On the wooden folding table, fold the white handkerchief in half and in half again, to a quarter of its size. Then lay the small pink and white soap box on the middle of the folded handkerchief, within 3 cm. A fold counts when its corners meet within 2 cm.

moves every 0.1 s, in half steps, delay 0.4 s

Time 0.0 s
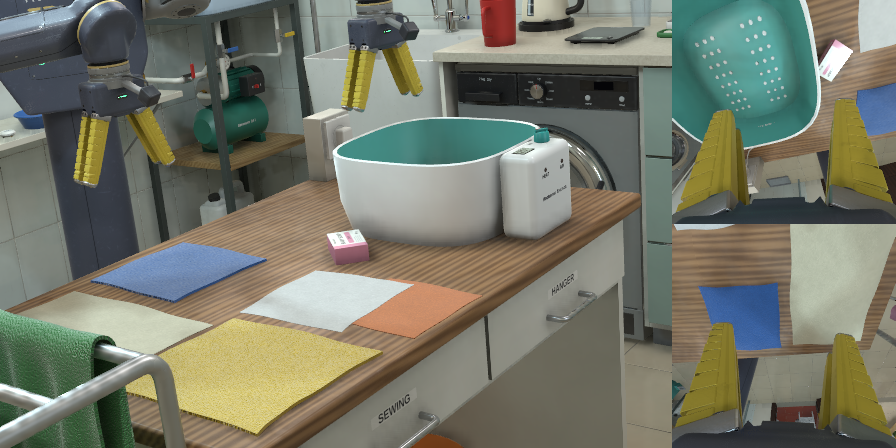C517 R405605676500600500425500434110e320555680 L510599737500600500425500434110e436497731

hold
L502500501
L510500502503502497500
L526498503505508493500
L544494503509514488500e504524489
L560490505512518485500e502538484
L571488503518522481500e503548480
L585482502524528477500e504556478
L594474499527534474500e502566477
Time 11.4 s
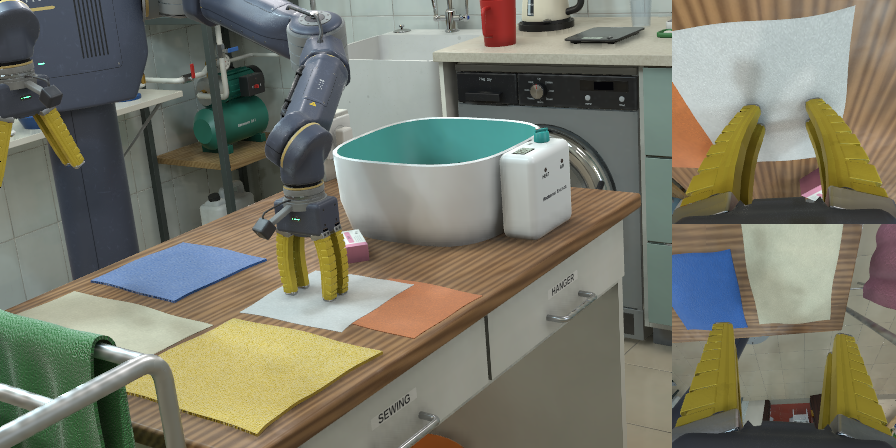C517 R371600667500600500425500434110e287552679 L475657664500600500420500560055e484572746

L467504503
L467502503
L478494502
L494486498
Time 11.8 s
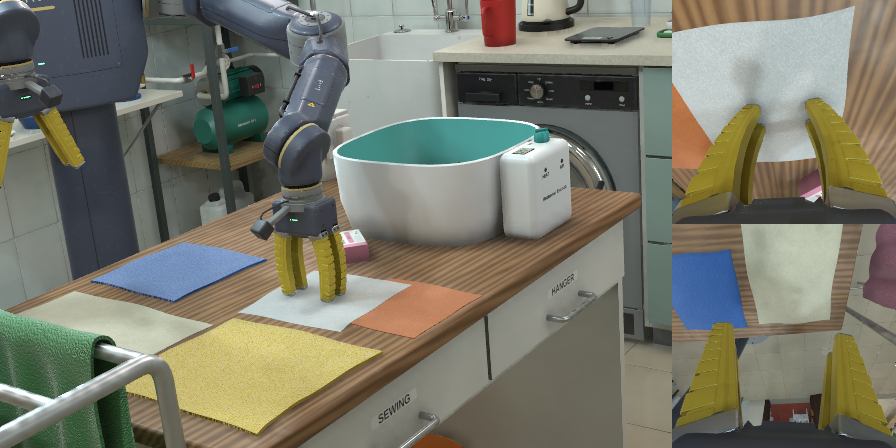C517 R371600667500600500425500434110e287552679 L473657664500600500420500560055e484572746

L513476488e496480492
L525472479
L519480484
L508494496
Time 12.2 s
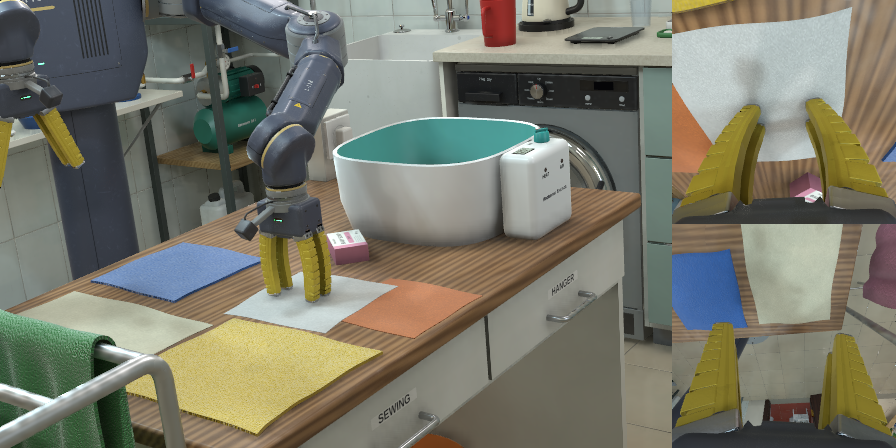C517 R371600667500600500425500434110e287552679 L468656664500600500420500560055e484571745

hold
hold
L501512498
L503522499
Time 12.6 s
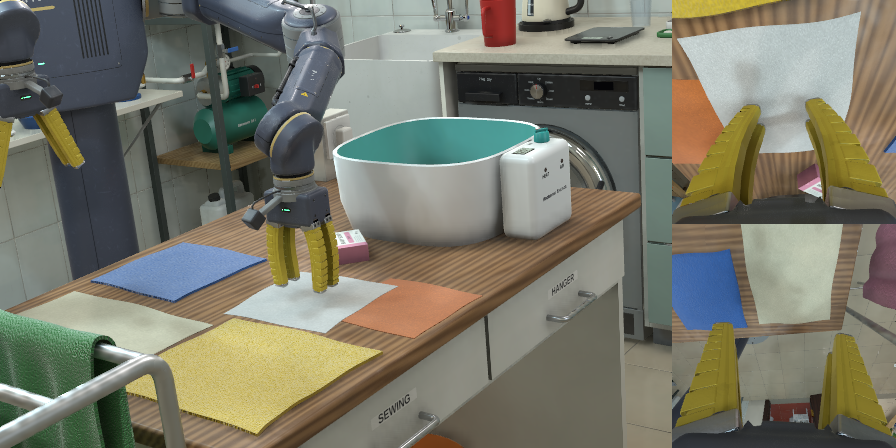C517 R371600667500600500425500434110e287552679 L472652661500600500420500560055e483569743

L503528499
L505524498
L503516499500502500500
hold
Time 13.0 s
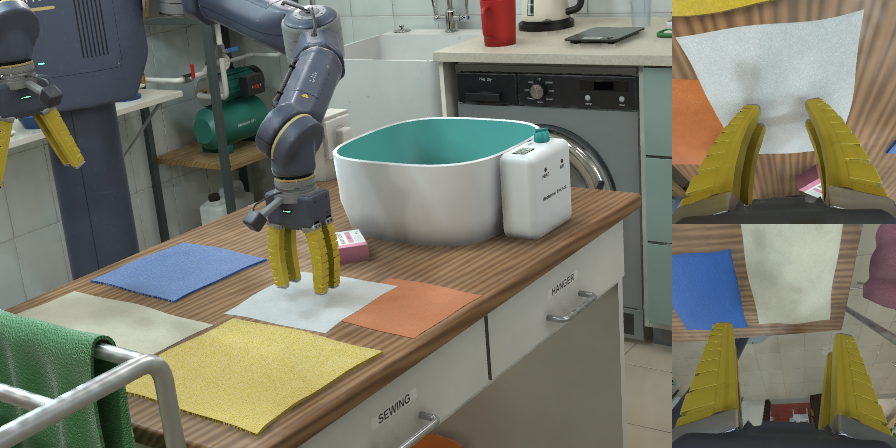C517 R371600667500600500425500434110e287552679 L472654661500600500420500560055e482570743

hold
L500506500500500500490
L500506500500500500490
L500506500500500500490
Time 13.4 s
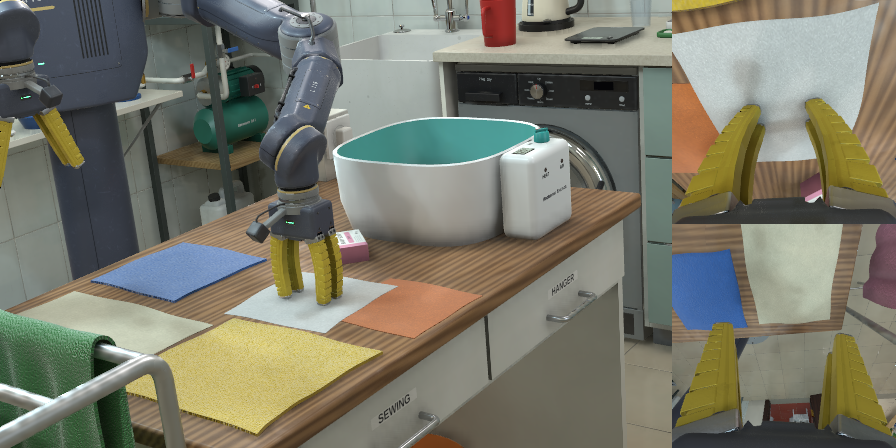C517 R371600667500600500425500434110e287552679 L473657661500600500420500560055e481572743

hold
hold
L499506502500500500490
L499504502500500500490
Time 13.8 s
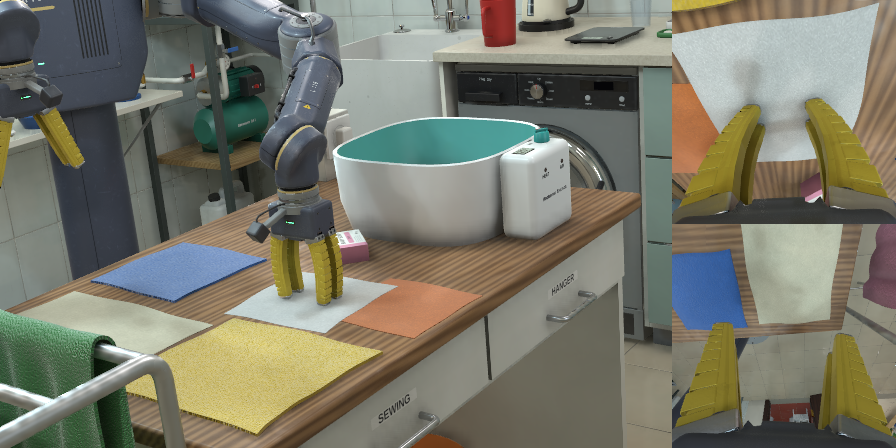C517 R371600667500600500425500434110e287552679 L473657661500600500420500560055e480572743

L499504502500500500490
L499504502500500500490
hold
L500504500500500500490
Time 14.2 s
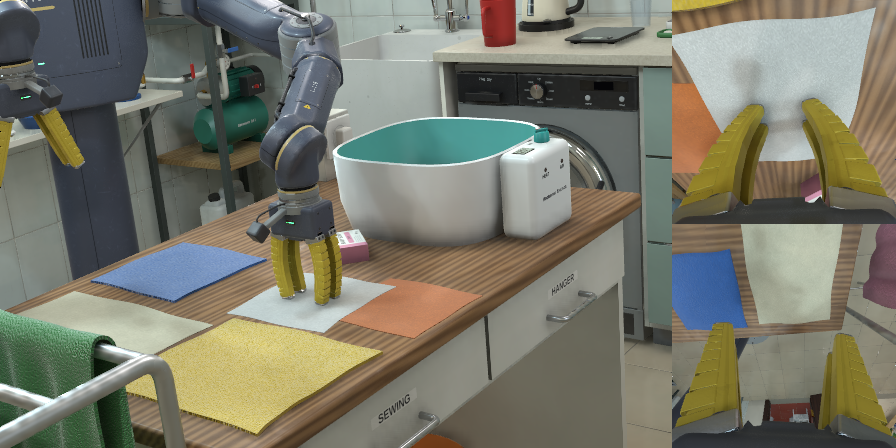C517 R371600667500600500425500434110e287552679 L473657661500600500420500560046e481572743

L500504500500500500490
L499504502500500500490
L499504502500500500490
L500502500500500500490
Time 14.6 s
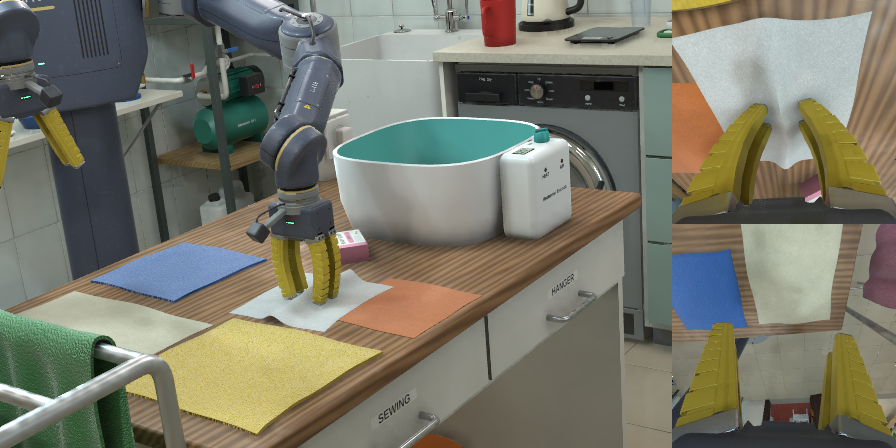C517 R371600667500600500425500434110e287552679 L473657661500600500420500560032e481572743

L500502500500500500490
L498500499500500500492
L498500499500500500494
L500500500
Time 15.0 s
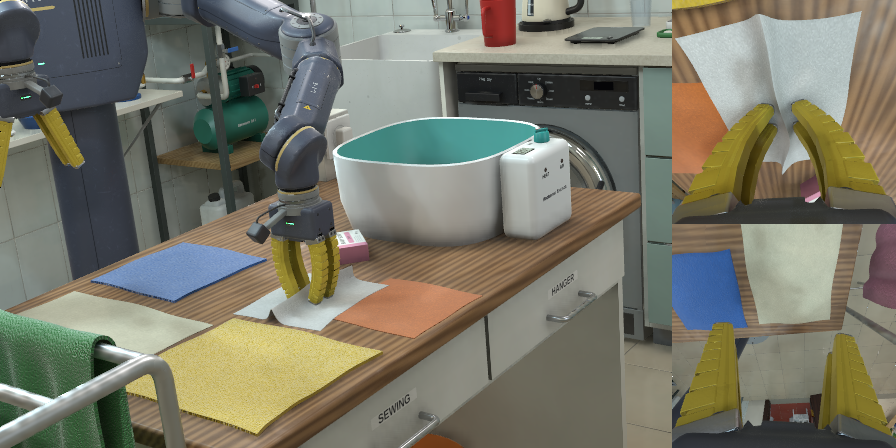C517 R371600667500600500425500434110e287552679 L473658661500600500420500560015e481572743

hold
hold
hold
hold
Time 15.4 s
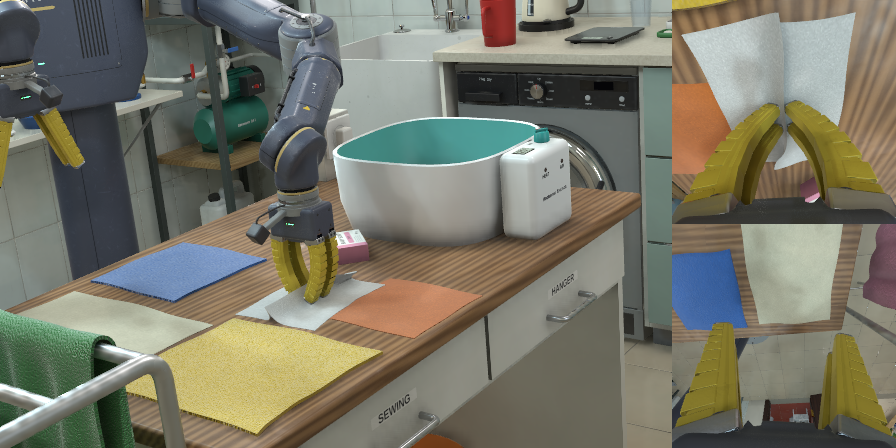C517 R371600667500600500425500434110e287552679 L473658661500600500420500560005e481573743

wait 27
L500496500
L500474500
L500452500
L501436498
L501432498
L500436500502500501495
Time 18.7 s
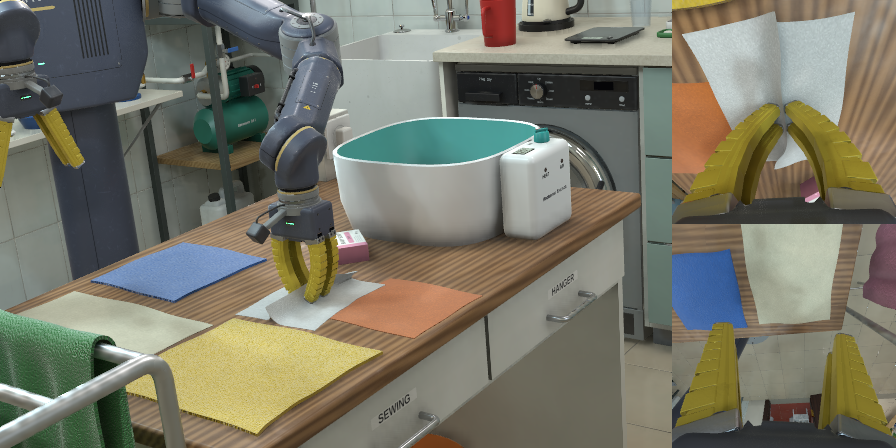C517 R371600667500600500425500434110e287552679 L473656661500600500420500560005e481571743

L500448500
L500470500
hold
hold
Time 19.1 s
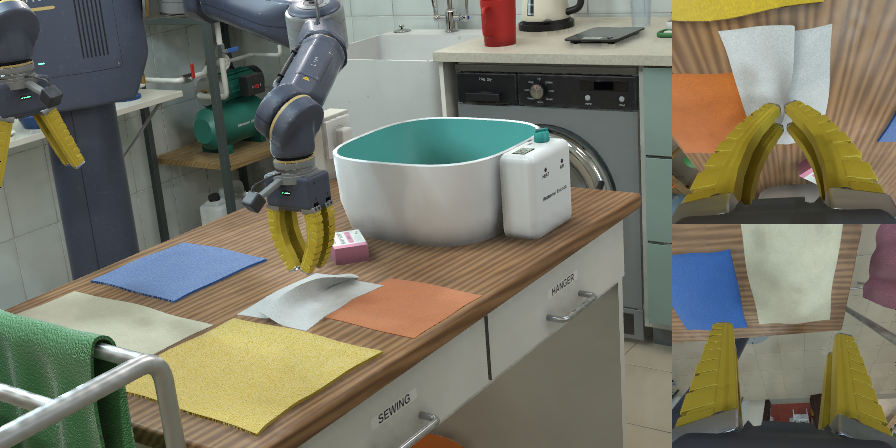C517 R371600667500600500425500434110e287552679 L473642661500600500420500560005e485564744

hold
hold
hold
L500500500500500500540
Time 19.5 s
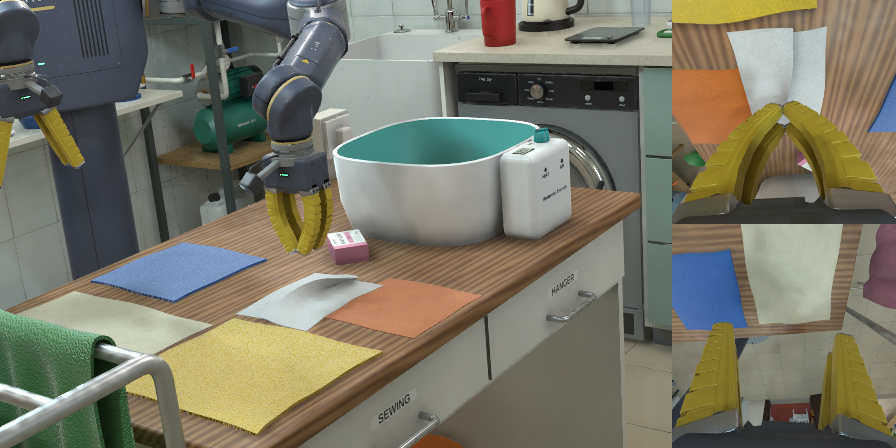C517 R371600667500600500425500434110e287552679 L473638661500600500420500560000e486561744

L500500500500500500540
L500500500500500500540
L500500500500500500540
L500500500500500500535
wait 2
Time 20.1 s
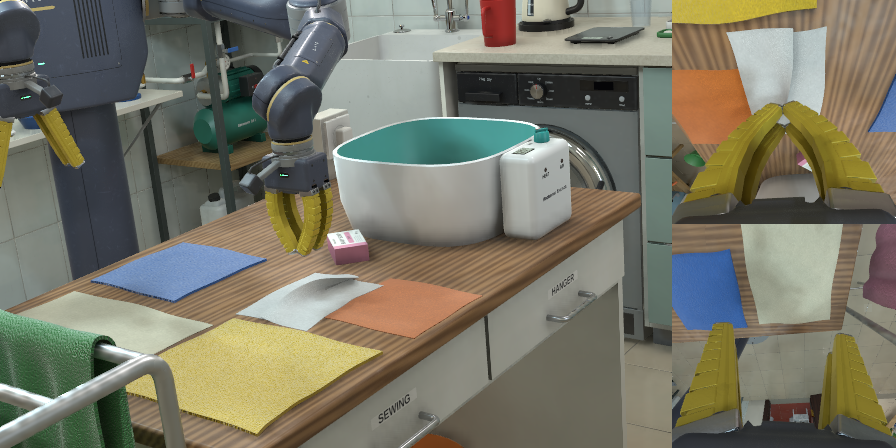C517 R371600667500600500425500434110e287552679 L473638661500600500420500560009e486561744

hold
L500502500
L499520502500502500500
L497544501500506500500
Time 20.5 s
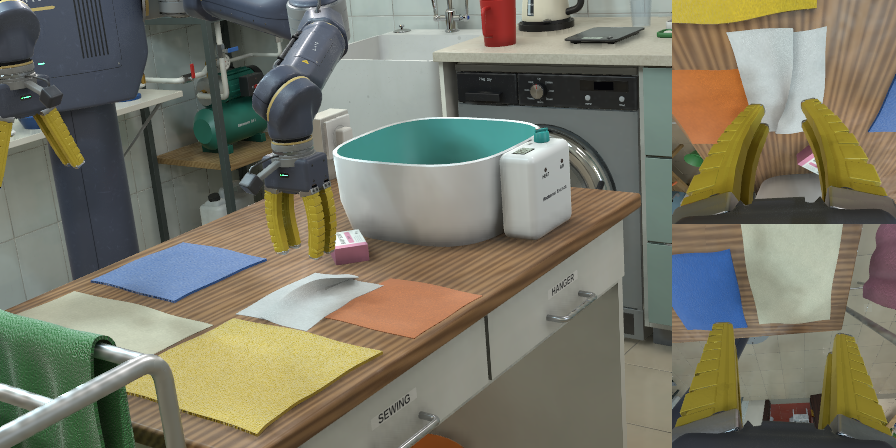C517 R371600667500600500425500434110e287552679 L473638661500600500420500560045e486561744

L497554501500508500500
L497548501500506500500
L497540501
L500536500
L500534500
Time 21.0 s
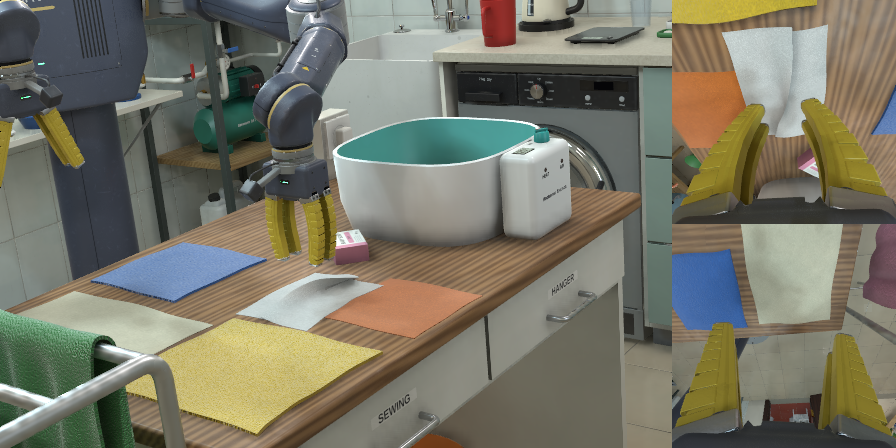C517 R371600667500600500425500434110e287552679 L473644661500600500422500562045e484566744

L500532500
L500520500
hold
L500500500
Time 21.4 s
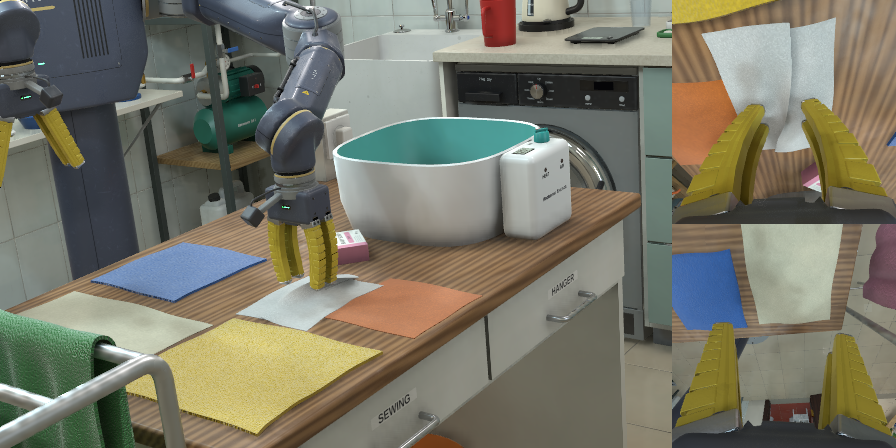C517 R371600667500600500425500434110e287552679 L472653661500600501423499564045e482571743

hold
L500500500500500500460
L500500500500500500460
L500500500500500500460
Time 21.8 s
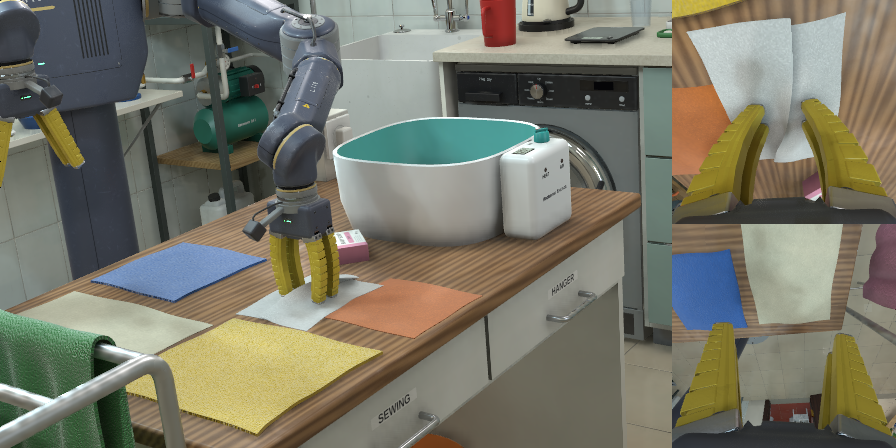C517 R371600667500600500425500434110e287552679 L472657661500600500423500564045e481573743

hold
hold
L500500500500500500460
L500500500500500500469
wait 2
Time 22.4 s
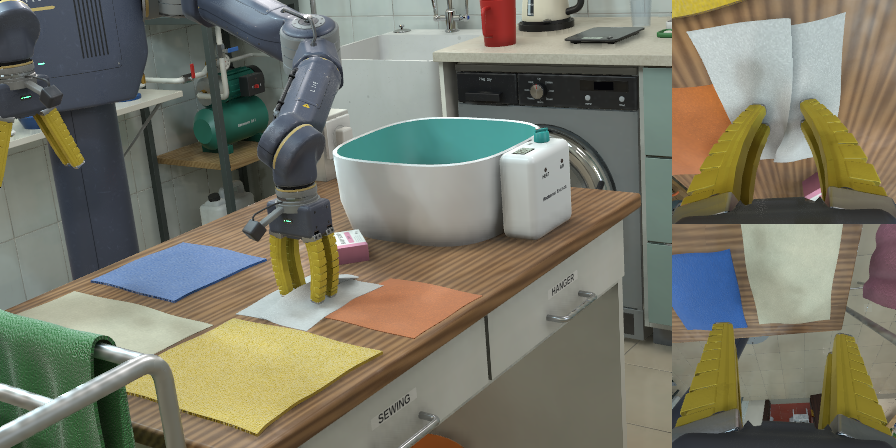C517 R371600667500600500425500434110e287552679 L472657661500600500423500564031e481573743

hold
hold
hold
L500498500
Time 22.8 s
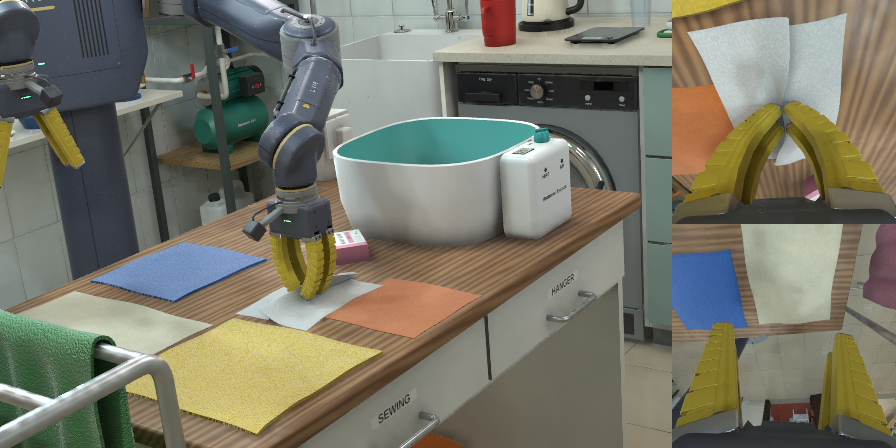C517 R371600667500600500425500434110e287552679 L472657661500600500423500564001e481573743

L500480500
L500456500
L500438500
L500434500500496500500
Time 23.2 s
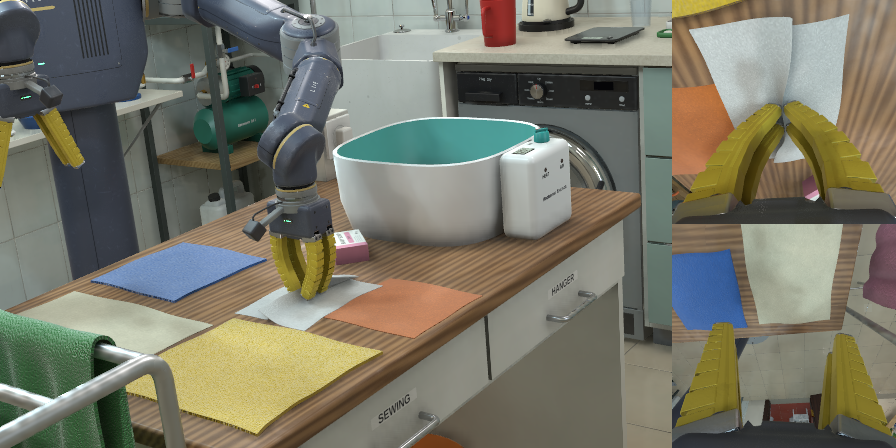C517 R371600667500600500425500434110e287552679 L472657661500600500423500564001e481573743

L500438500e515456501
L500446500500496500500
L502466501
L500488500
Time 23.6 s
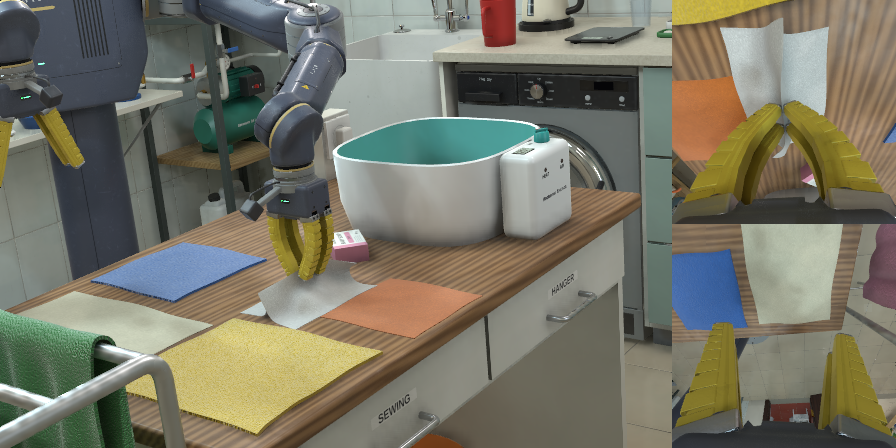C517 R371600667500600500425500434110e287552679 L472645661500600500422500563001e485566744

hold
hold
L500500500
hold
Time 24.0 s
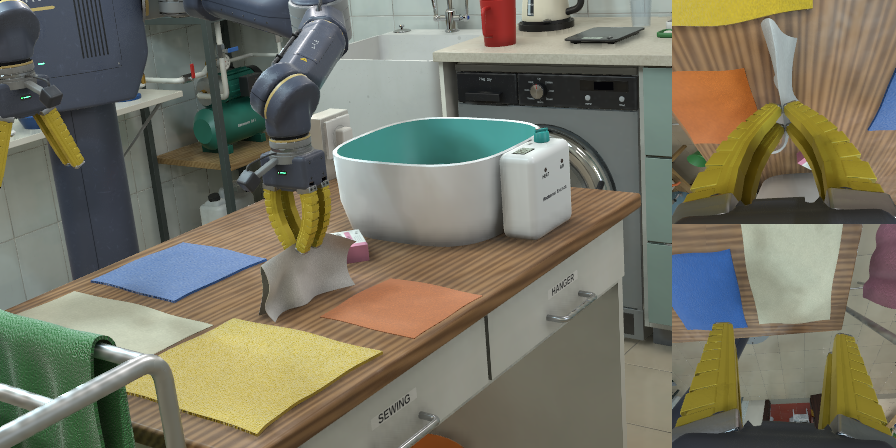C517 R371600667500600500425500434110e287552679 L472637661500600500421500561001e486561745

hold
hold
hold
hold
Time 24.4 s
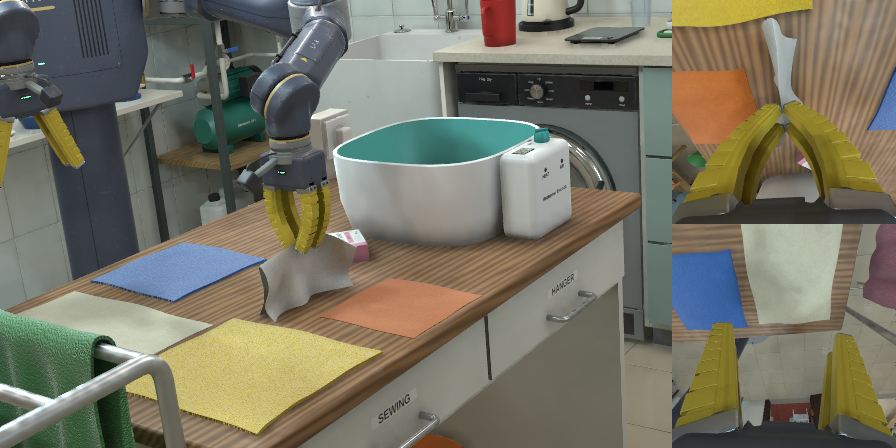C517 R371600667500600500425500434110e287552679 L472637661500600500421500561001e486561745

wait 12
L491502507493500489500
L482506515486500480500
L475508521481500476500
L475510521481500478500
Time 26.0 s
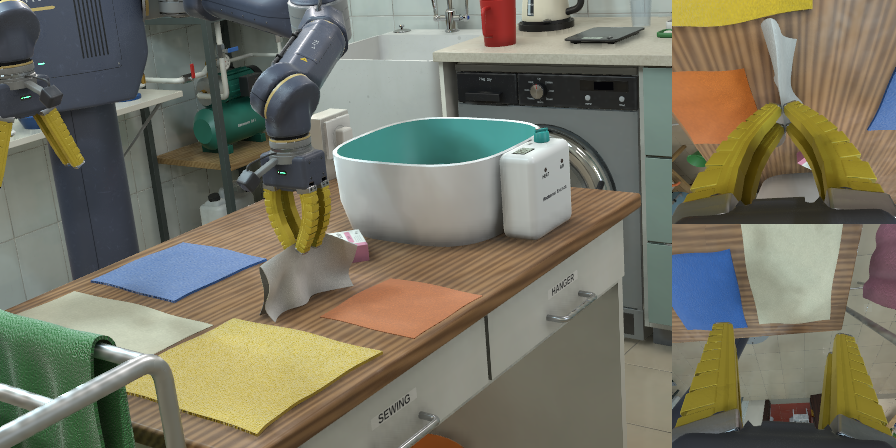C517 R371600667500600500425500434110e287552679 L472637661500600500421500561001e486561745

L470512523482500478500
L467512526483500477500
L467512524482500478500
L471510521485500482500
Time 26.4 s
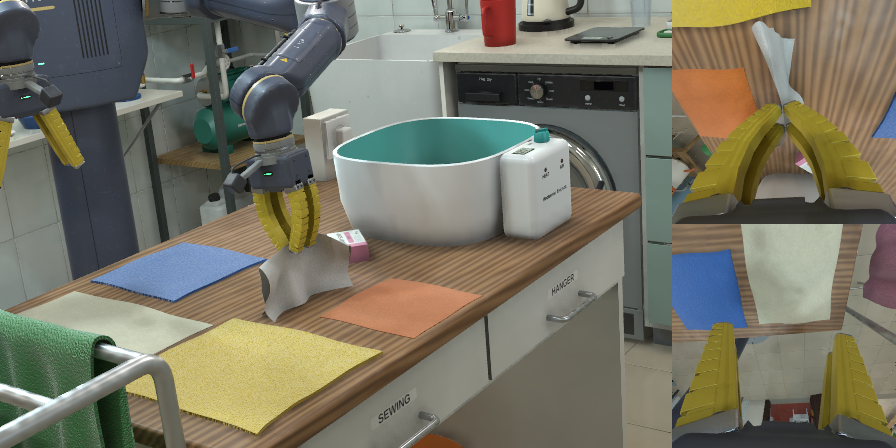C517 R371600667500600500425500434110e287552679 L468639664514598489422518560001e491559749

L484506513491500490500
L494500504497500497500
L502500501
hold
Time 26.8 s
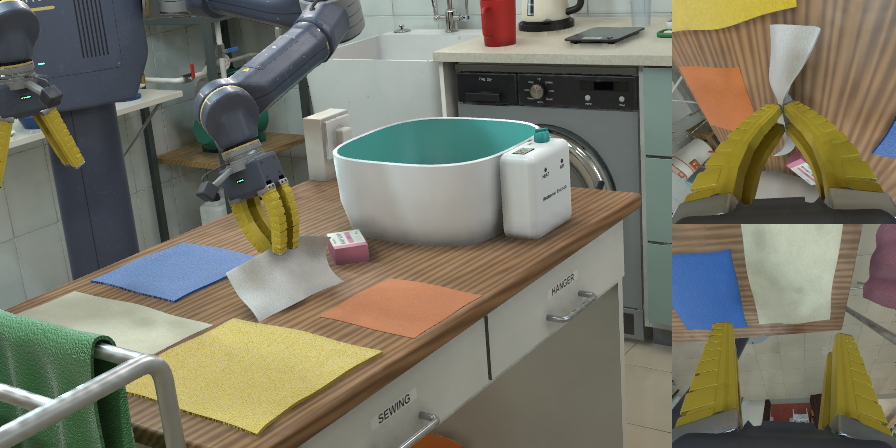C517 R371600667500600500425500434110e287552679 L462641669530593477427538556001e492559749

hold
hold
hold
hold
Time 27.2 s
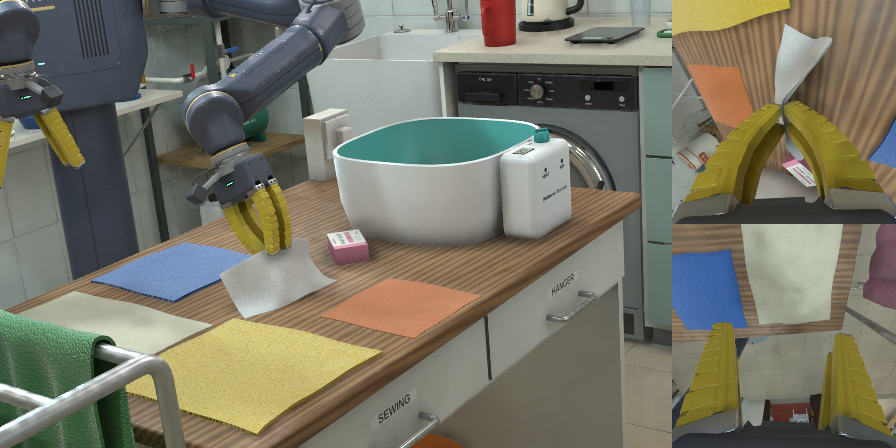C517 R371600667500600500425500434110e287552679 L460642671532591474428541555001e492559749

L485508511495500492500
L471516521489500483500
L462522528489500485500
L464526529490500488500
L463530531493500491500
L461530530495500492500
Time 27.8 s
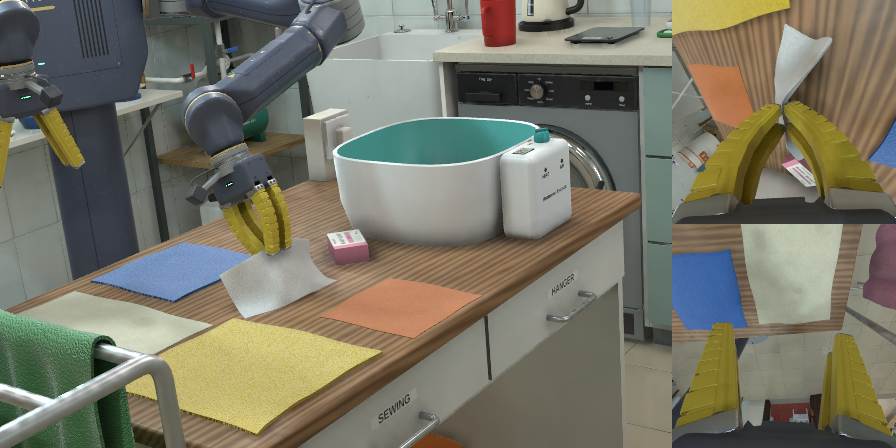C517 R371600667500600500425500434110e287552679 L458643672536589472429545554001e490560748

L464526527496500494500
L467524526e480512486
L470522523501500498500
L473516520
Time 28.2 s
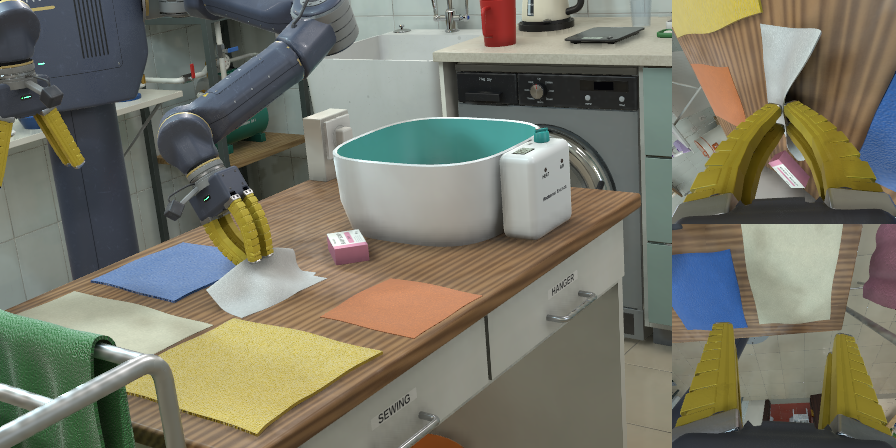C517 R371600667500600500425500434110e287552679 L450648678543584466434555551001e487564746

L482510513
hold
hold
hold
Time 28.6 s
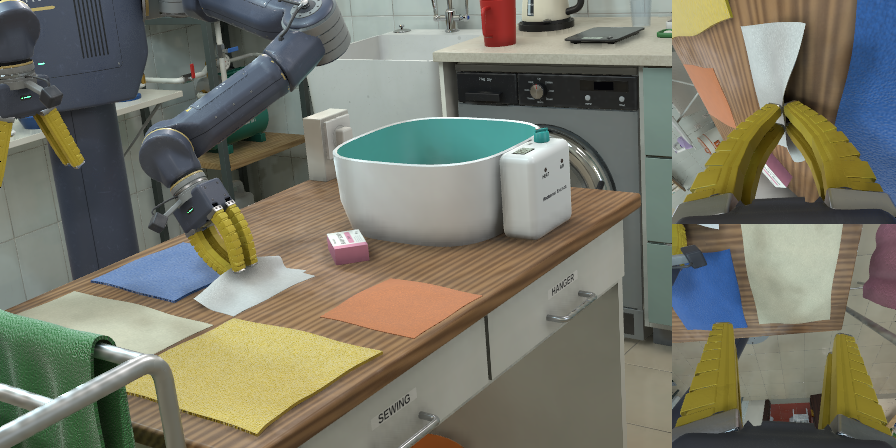C517 R371600667500600500425500434110e287552679 L443653684545582465435557550001e483567743

hold
L500500500500500500530
hold
hold
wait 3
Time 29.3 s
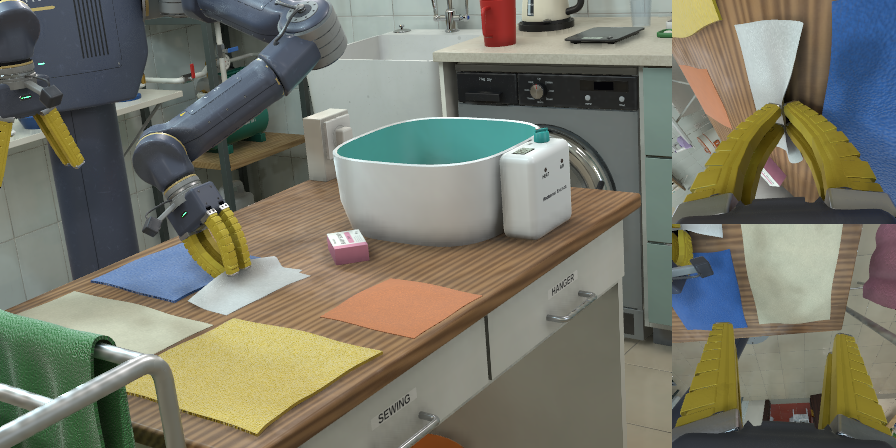C517 R371600667500600500425500434110e287552679 L442654685545582465435557550001e482567743

hold
hold
L493496508501500503500
L480488520505500508500
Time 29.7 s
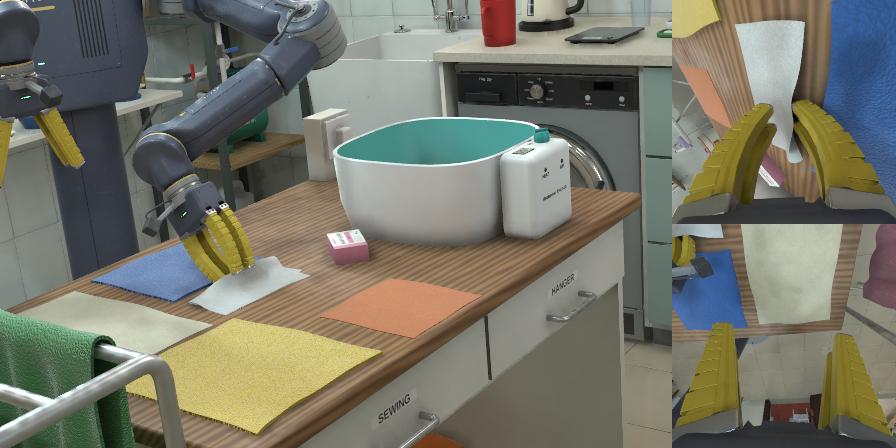C517 R371600667500600500425500434110e287552679 L442654684546582465435557550030e482567743

L481476527513500518508
L496470528519500524500
L513470528522498527515
L524474526524498528500
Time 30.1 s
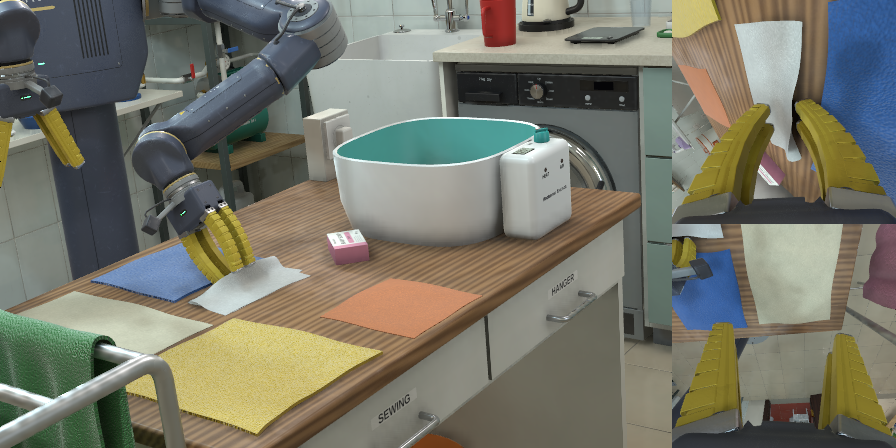C517 R371600667500600500425500434110e287552679 L440653687543584467434555551031e483566743

L530482524525500531500
L535490522525500531500
L535494520523500530500
L534496517521500529500
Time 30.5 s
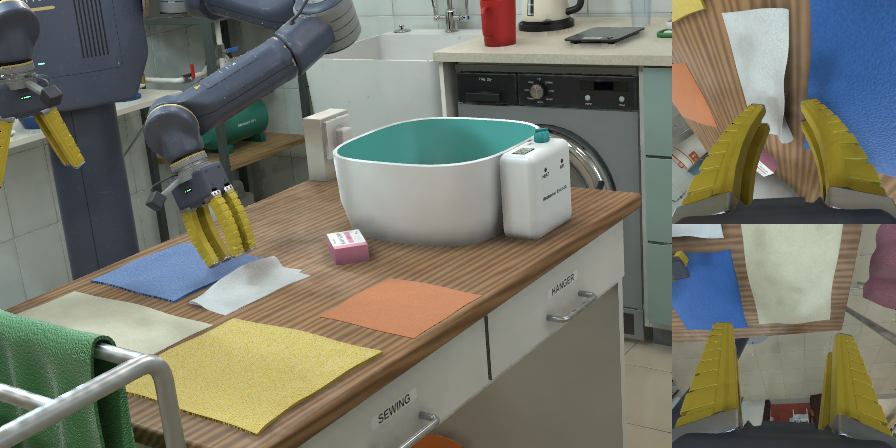C517 R371600667500600500425500434110e287552679 L441647692527594480425533557047e492560750

L527498514517500523500
L514500507
hold
hold
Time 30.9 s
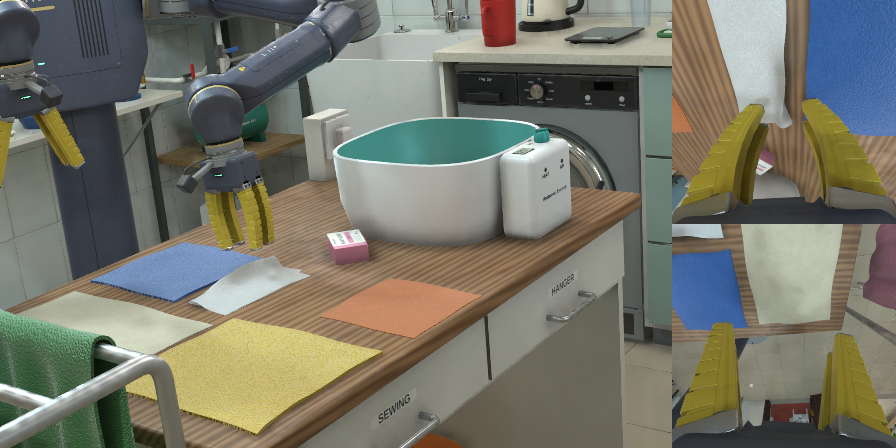C517 R371600667500600500425500434110e287552679 L449645697505600496421506561047e501560760

hold
L504518500494500493495
L508536501490500488492
L507540503490500488500
L504530501493500491500
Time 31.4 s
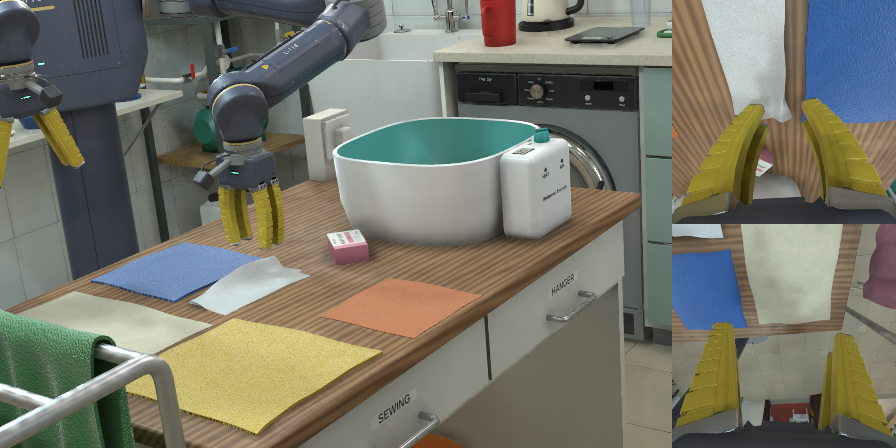C517 R371600667500600500425500434110e287552679 L450645698500600500421500561047e502560762

L502524501496500494500
L502524501
L502522501
L500520500
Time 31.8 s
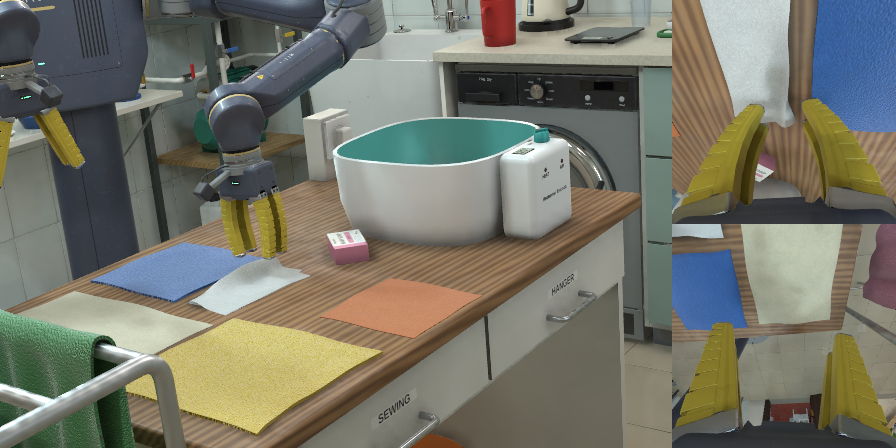C517 R371600667500600500425500434110e287552679 L452651698507600494421509561047e502564762

L500512500
hold
L500504500
hold
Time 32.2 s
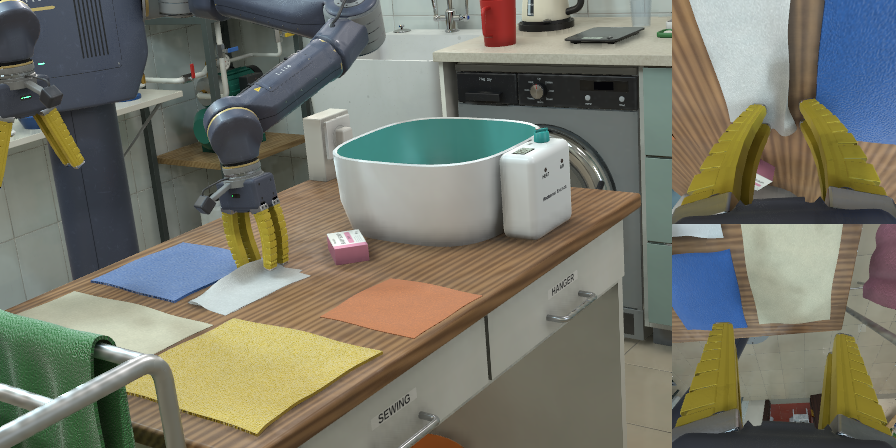C517 R371600667500600500425500434110e287552679 L452656698509599493421511561040e501567762

L500504500500500500460
hold
hold
hold
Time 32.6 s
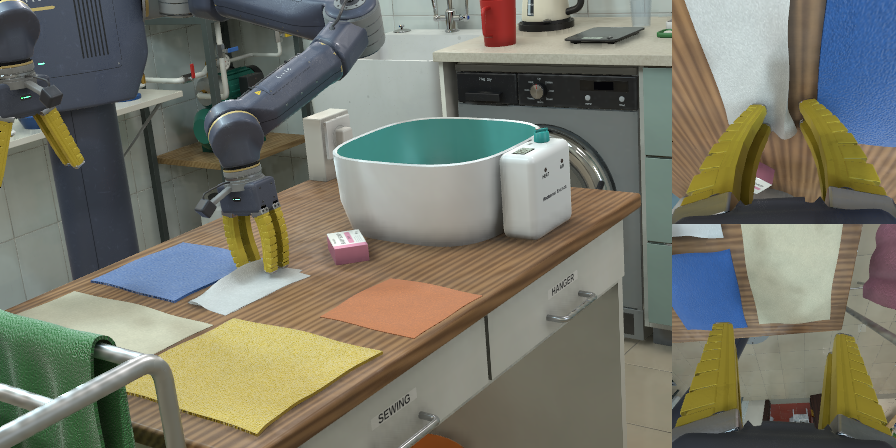C517 R371600667500600500425500434110e287552679 L452657698509599493421511561040e501567762

hold
hold
hold
hold
hold
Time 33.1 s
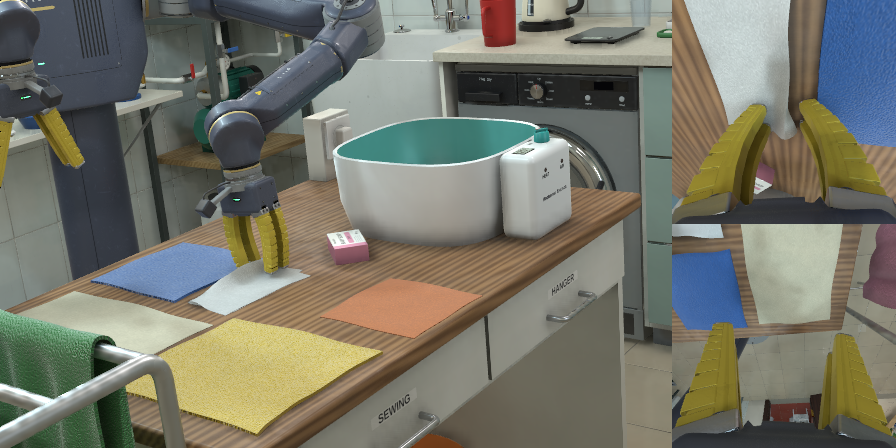C517 R371600667500600500425500434110e287552679 L452657698509599494421511561040e501567762

hold
hold
hold
hold
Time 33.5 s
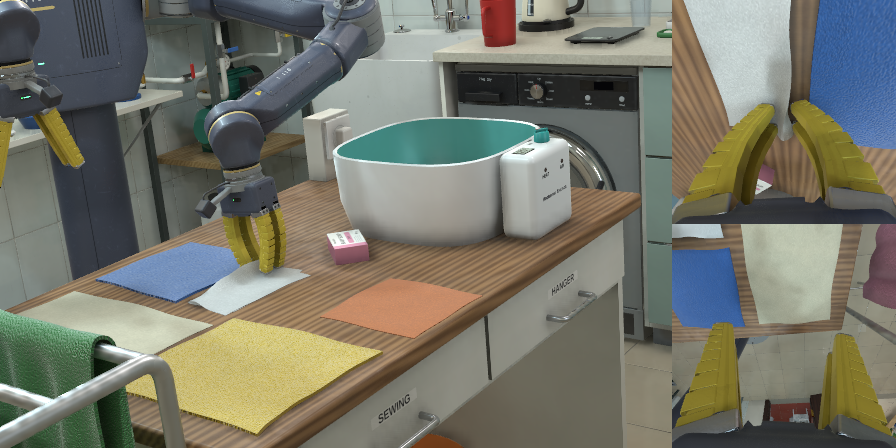C517 R371600667500600500425500434110e287552679 L452657698509599494421511561005e501567762

hold
L500496500492500488500
L501494498483500477500
L501492498478500473500
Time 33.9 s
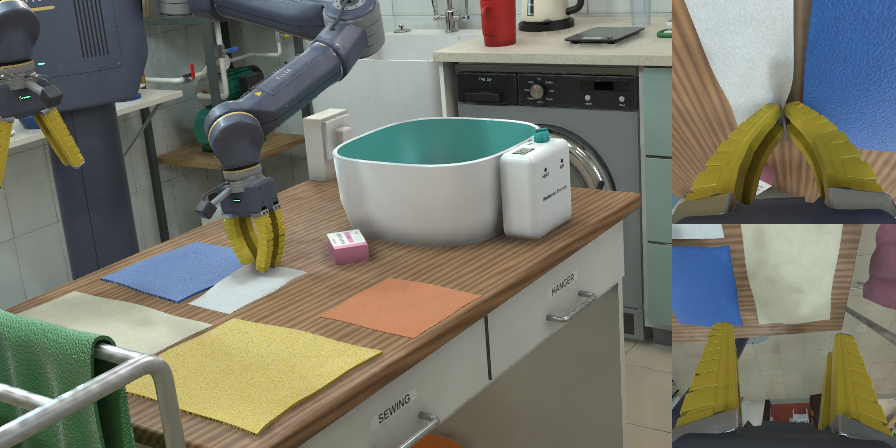C517 R371600667500600500425500434110e287552679 L452657698509599493421511561001e501568762

L503494499478500473500
L503494499478500473500
L501494498478500473500
L501496498480500473500
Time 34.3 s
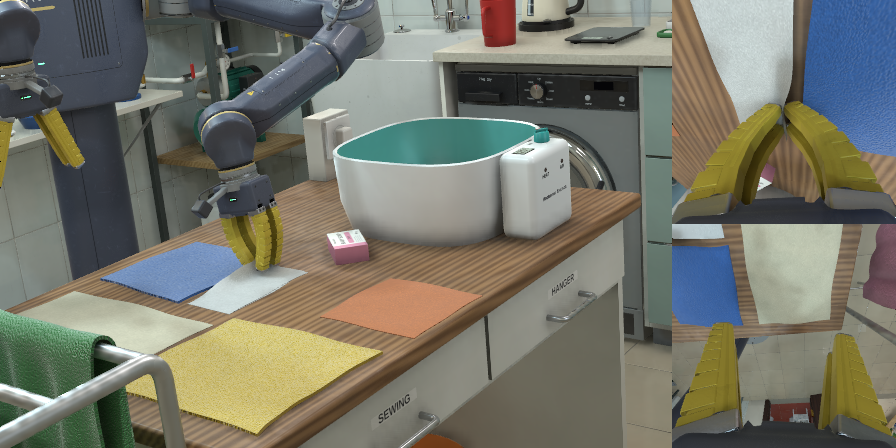C517 R371600667500600500425500434110e287552679 L452656698519597486423524559001e500567760

L503496499480500473500
L500496500478500473500
L500496500478498473500
L498496499480500473500
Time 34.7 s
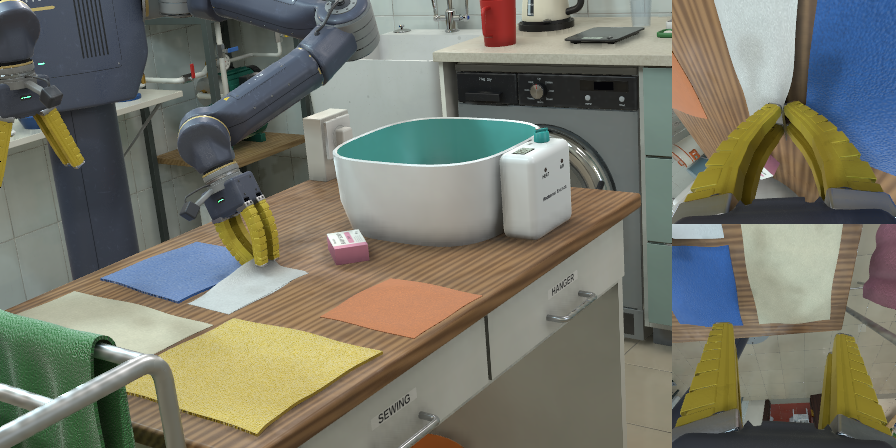C517 R371600667500600500425500434110e287552679 L452655698538588471430548554001e496568756

L500496500482500474500
L500498500487500482500e477512483
L500500500
hold
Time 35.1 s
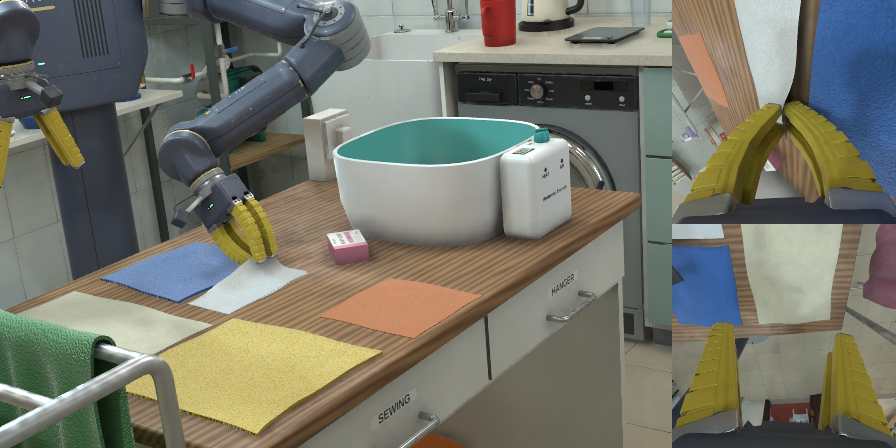C517 R371600667500600500425500434110e287552679 L453654697554573458442568544001e491572752

hold
L500500500500500500515
hold
hold
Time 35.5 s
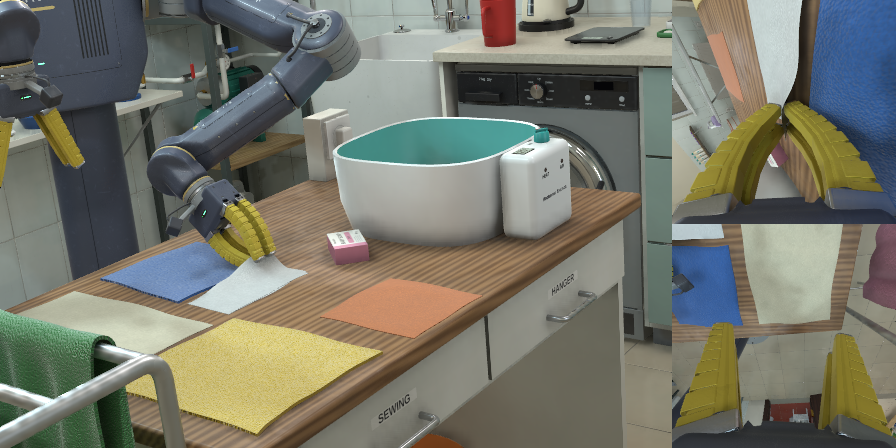C517 R371600667500600500425500434110e287552679 L452654698561564453449577539001e488573749

hold
hold
hold
L493494506503500503500
L480482514506500507500
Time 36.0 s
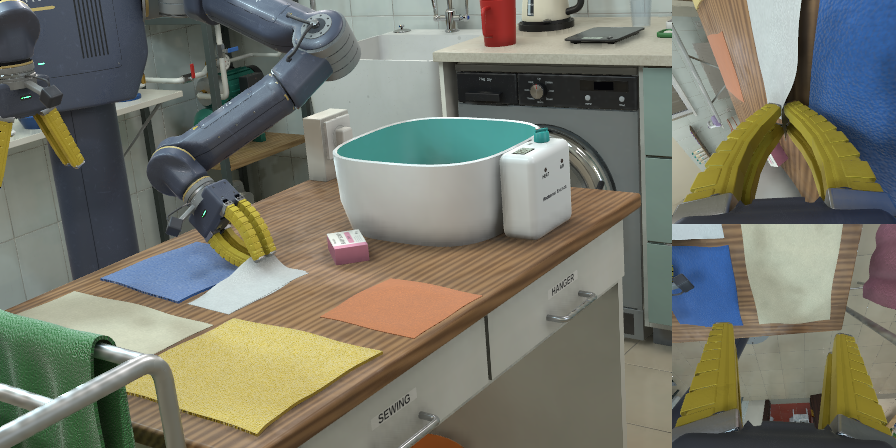C517 R371600667500600500425500434110e287552679 L452654698561564453449577539011e488573749

L473468515510500514509
L472460511516498521500
L482458502521498525507
L488460491520498527500
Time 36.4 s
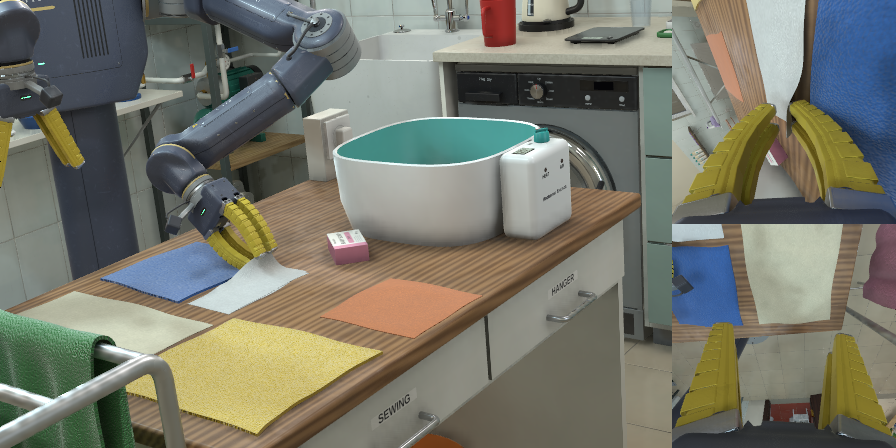C517 R371600667500600500425500434110e287552679 L451652699559567454447575541016e488572749

L495468485514486526505
L497478484505468526500
L503486482500454523506
L506490479499450521500
